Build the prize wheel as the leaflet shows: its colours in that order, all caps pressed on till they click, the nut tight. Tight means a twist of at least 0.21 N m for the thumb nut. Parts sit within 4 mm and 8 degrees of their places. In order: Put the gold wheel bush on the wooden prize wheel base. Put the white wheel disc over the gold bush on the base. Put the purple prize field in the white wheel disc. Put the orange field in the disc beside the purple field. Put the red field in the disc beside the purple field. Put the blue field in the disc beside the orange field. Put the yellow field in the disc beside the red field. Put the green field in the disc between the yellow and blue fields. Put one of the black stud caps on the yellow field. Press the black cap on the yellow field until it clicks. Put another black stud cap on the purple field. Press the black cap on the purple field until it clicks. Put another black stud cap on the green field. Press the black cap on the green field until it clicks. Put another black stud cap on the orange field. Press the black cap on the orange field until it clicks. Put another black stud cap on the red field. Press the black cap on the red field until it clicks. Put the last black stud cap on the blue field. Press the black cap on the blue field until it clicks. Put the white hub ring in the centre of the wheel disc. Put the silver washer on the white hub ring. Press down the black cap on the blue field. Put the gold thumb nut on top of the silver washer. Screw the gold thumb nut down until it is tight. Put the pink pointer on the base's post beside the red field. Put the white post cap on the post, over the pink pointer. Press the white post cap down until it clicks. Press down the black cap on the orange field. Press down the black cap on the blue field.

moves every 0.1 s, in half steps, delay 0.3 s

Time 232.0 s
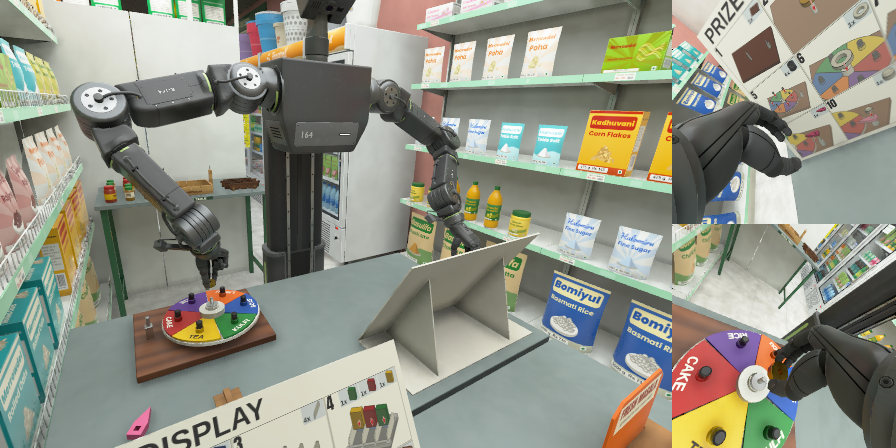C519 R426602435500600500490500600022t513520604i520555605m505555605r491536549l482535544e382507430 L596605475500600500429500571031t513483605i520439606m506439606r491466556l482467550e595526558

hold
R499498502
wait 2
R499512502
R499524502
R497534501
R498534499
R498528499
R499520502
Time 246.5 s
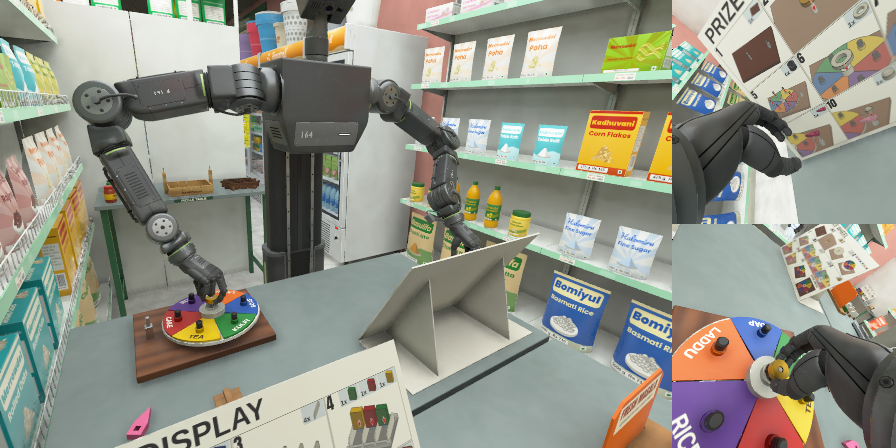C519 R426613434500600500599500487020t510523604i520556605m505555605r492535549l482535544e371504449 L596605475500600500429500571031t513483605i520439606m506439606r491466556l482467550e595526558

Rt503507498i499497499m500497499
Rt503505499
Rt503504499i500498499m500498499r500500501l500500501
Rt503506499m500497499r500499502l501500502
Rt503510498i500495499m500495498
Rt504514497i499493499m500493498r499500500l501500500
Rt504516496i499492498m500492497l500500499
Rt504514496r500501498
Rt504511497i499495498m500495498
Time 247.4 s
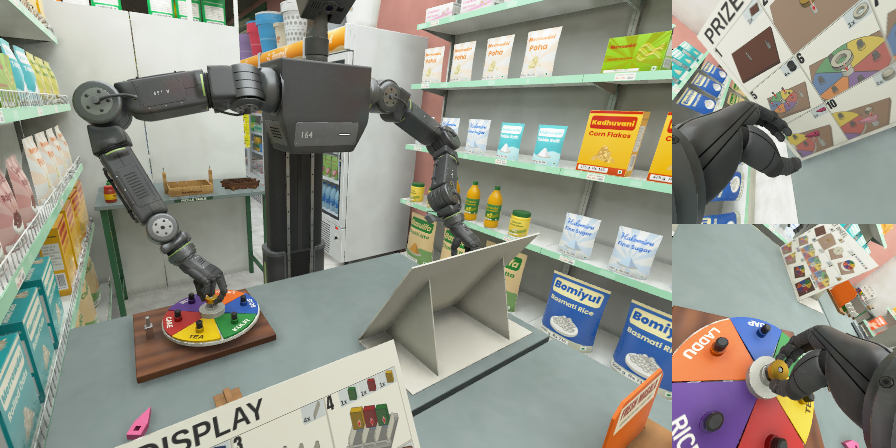C519 R426613434500600500599500487021t511522604i520557605m505555605r492535549l482535544e371504450 L596605475500600500429500571031t513483605i520439606m506439606r491466556l482467550e595526558

Rt503507498i499497499m500497499
R500500504498498499500t501503500i500499500m500499500r500500501
R500500504498490499500t499500500i500500501m500501500e498500503
R500498504498458499500t500499500i500501500m500501500
R502498504498424499500t500499500i500502500m500502500
R501498503500400500500t501498500i500503500m500502500
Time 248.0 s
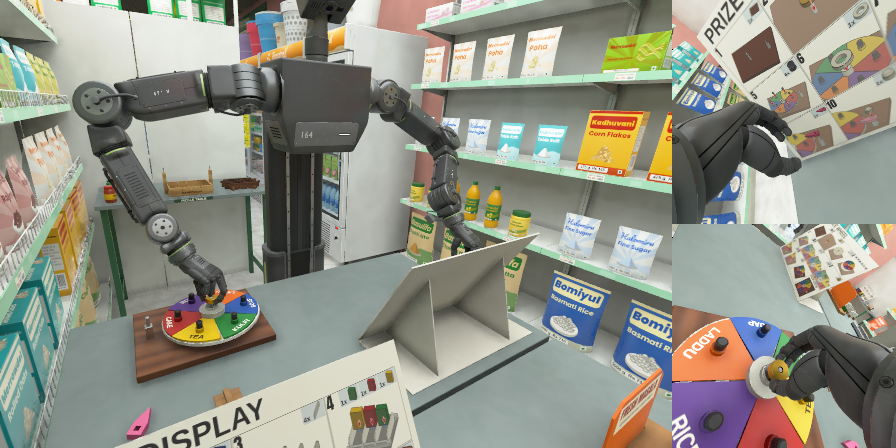C519 R426613434500600500599500487022t511521604i520557605m506556605r492536548l482535543e371505450 L596605475500600500429500571031t513483605i520439606m506439606r491466556l482467550e595526558

R497498498499388502500t501496500i500506500m500506500r500499501l500500501
R492498498500384504500t501496500i500506500m500507500r500499503l501498502
R491498499500382504500l500499504
R491500499499382506500r500500503
R494500499498388503500r500500503l500500502
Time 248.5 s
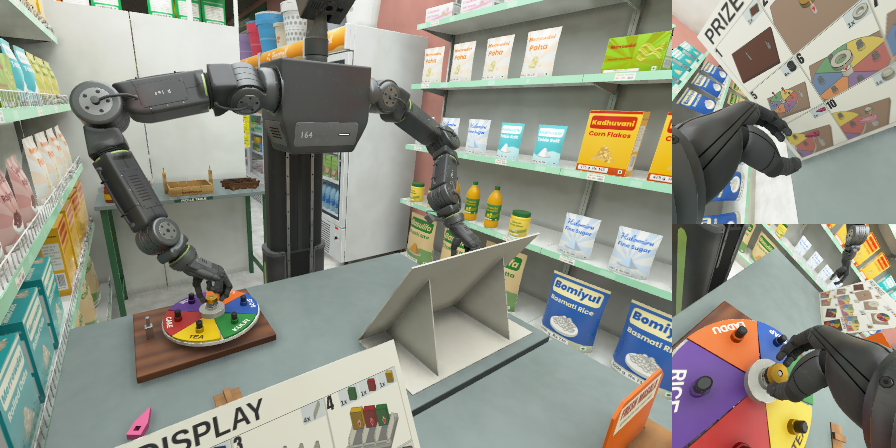C519 R427613435502600499594498535031t512516605i520560605m505559605r492536549l482535544e375505442 L596605475500600500429500571031t513483605i520439606m506439606r491466556l482467550e595526558

R498500496498418503500t500501500r500500502l500500501
Rt500501500r500500502l500500501
Rl500500501
Rl500500501
Rr500499501l500500501
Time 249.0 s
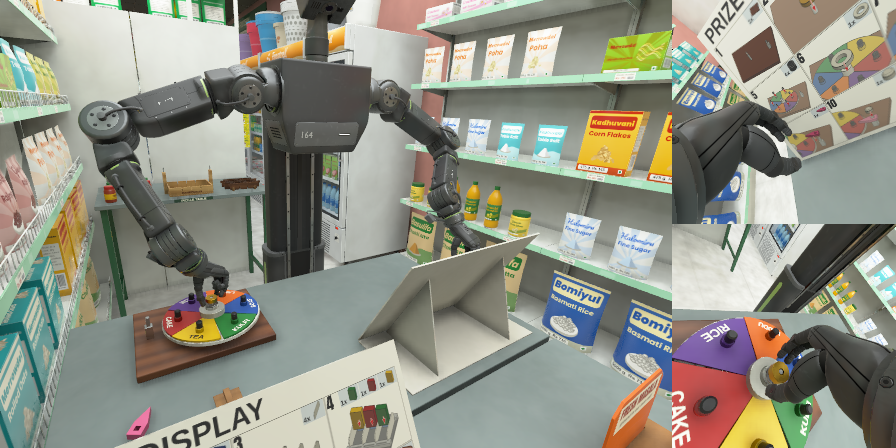C519 R426613435501600499539500592038t512514605i520564605m505564605r492535553l482533548e378515441 L596605475500600500429500571031t513483605i520439606m506439606r491466556l482467550e595526558

hold
R499498502l501500501
Rr500500501e497500501 L499498502e503502502
Re496500495 Le506506501
R499498502e494500490 Le510510503
Re493496484 Le511512504
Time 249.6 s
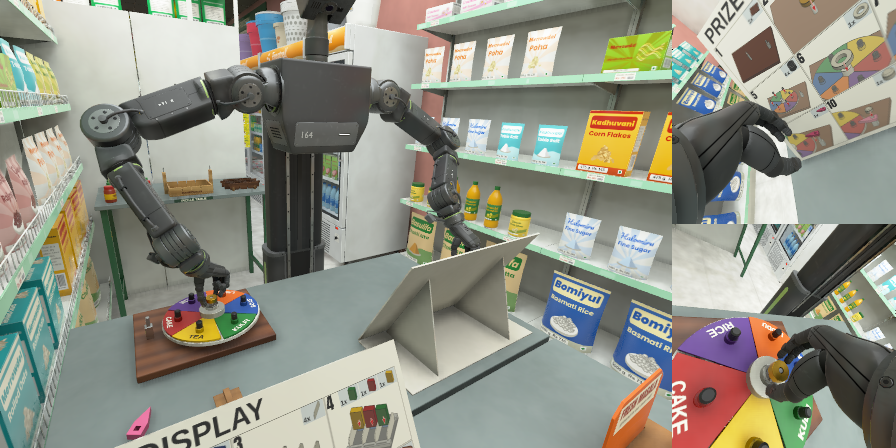C519 R426613435500600499535501594038t512514605i520564605m505564605r492534555l482533549e379517441 L596605475500600500429500571031t513483605i520439606m506439606r491466556l482467550e595526558

Re495496481 Le513514505
Re496494479 Le514514504
Re499492478 Le514514504
R501500503e502492480 Le511514504
Re502494485 L501500503
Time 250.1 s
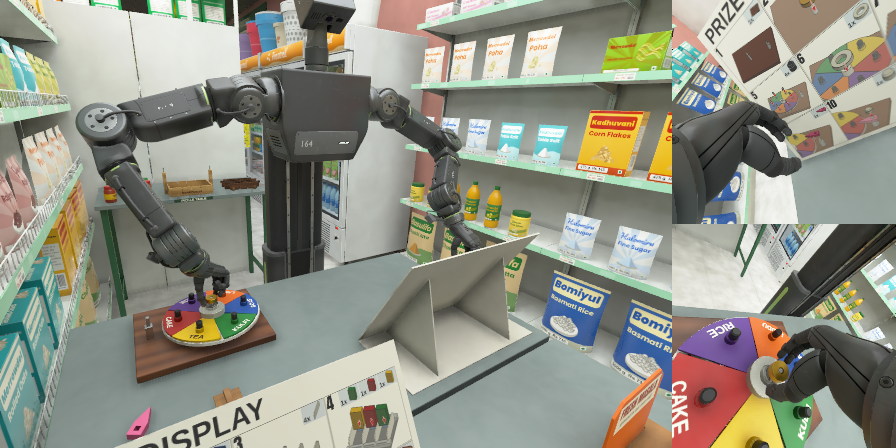C519 R426613434500600499535501594038t512514605i520564605m505564605r492534556l482533550e378516439 L596605475500600500429500571031t513483605i520439606m506439606r491466556l482467550e597528559

hold
R499500502
hold
hold
hold
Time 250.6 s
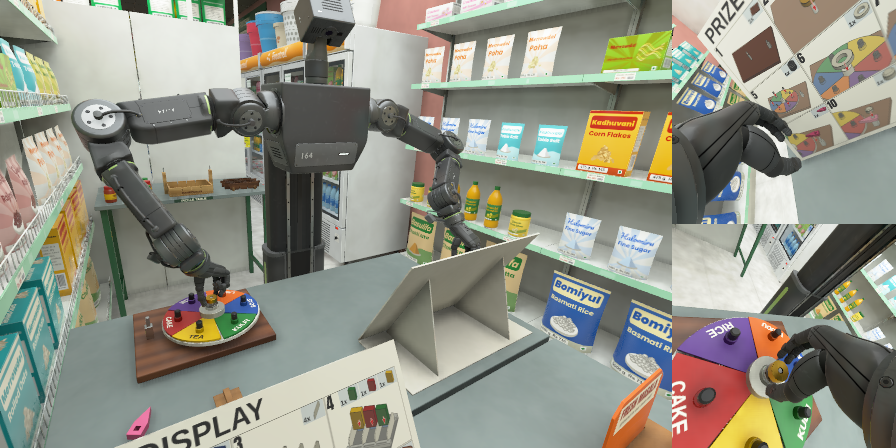C519 R426613435500600499535501594038t512514605i520564605m505564605r492534556l482533550e378515436 L596605475500600500429500571031t513483605i520439606m506439606r491466556l482467550e599531559

hold
Re494510510
Re491520520
Re485530533
R499500502500500500500e483542546
Re481554561
R496500502t500503500i500498500m500498500e484566572
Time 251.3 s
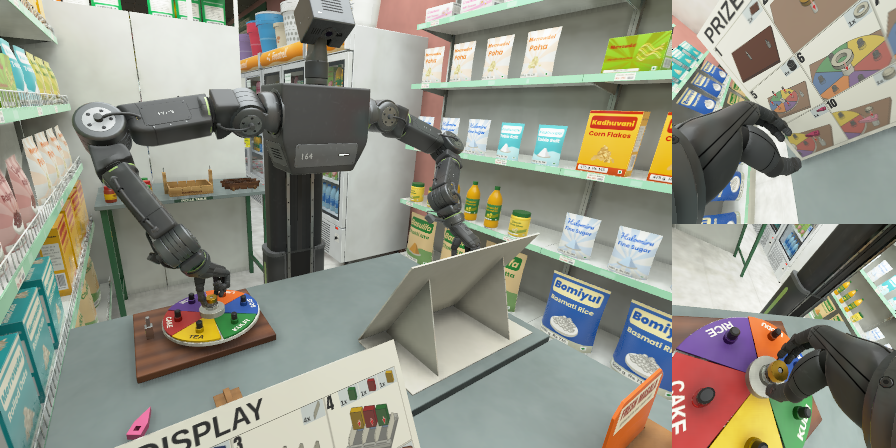C519 R426613435500600499535500594038t512514605i520564605m505564605r492534556l482533550e377516437 L596605475500600500429500571031t513483605i520439606m506439606r491466556l482467550e599531560

R495498501500502500500t500505500i500495500m500495500e491552555
R495500501502506501500t500505500e496524528
R497500501502508501500t500505500i500495500m500495500e498500503
R500500500502514501500i500499500m500499500e499488495
R502500501500544500500t501516496i499493499m500493498r500500498l500500499e487494530
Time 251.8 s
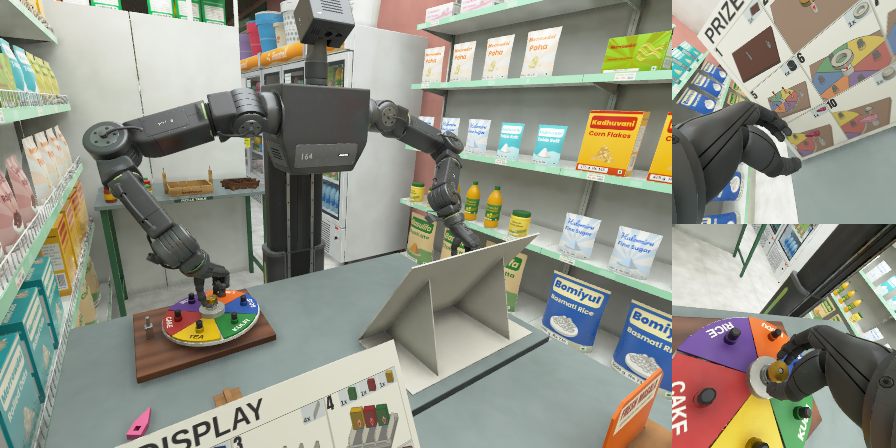C519 R426613435501600500535500593031t512517605i520561605m505561605r492534556l482533550e374526448 L596605475500600500429500571031t513483605i520439606m506439606r491466556l482467550e599531560

R502500501500582500500t500502500i500499500m500499500r500499500l500499500e479516585
R498500503500612500500t501514496i499492498m499493498r500500499l500500499e476536641
R496498502499628502500t502526490i498487496m499487495r500500497l500500498
R496500502499634502500t504530487i498485495m499486494r500500497l501500498e492524657
R496498502499636502500t505526490i498487496m500489496l501500498
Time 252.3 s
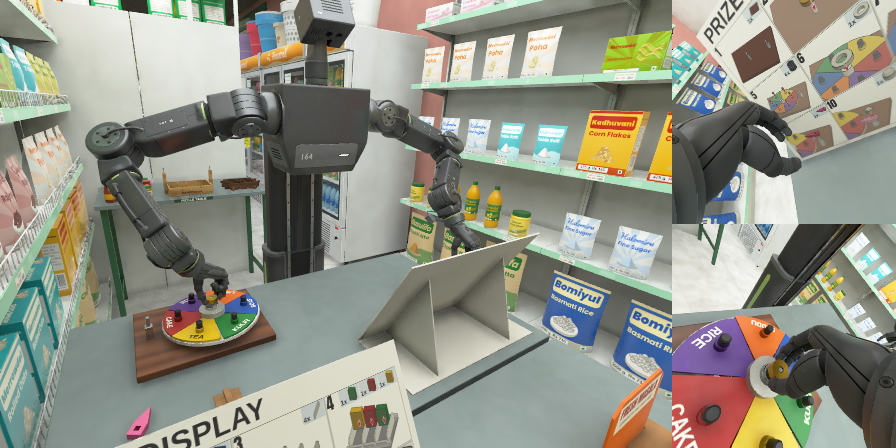C519 R426613434500600501561499579023t513522605i520558605m506558605r492534555l482533549e372527453 L596605475500600500429500571031t513483605i520439606m506439606r491466556l482467550e599531560

R497498501500636500500t506522492i498489497m500491497r500500498l501500498e519518659
R497498501500638500500t506518495i498491498m500493498r500500498e540530666 L500500500
R499500502500638500500t505513497i499493499m500495499r500500498l500500498e561540667
R499500502498636499500t504509498i499494499m500496499r500500498l500500498e590554668
R499500502498636499500t503506499i499495499m500498500r500500498
